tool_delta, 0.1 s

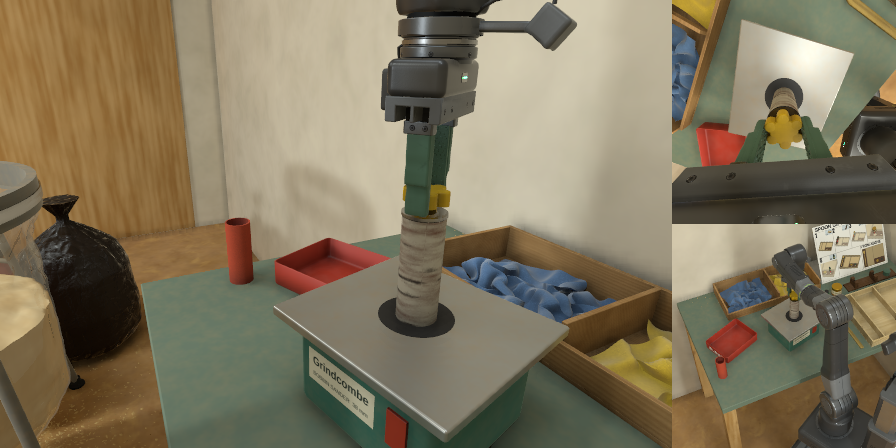R 87 119 398, 0 100 0, -49 0 -87, 41. Camera 377, 0 35 94, 100 -1 0

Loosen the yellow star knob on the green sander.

R500501499500500466490
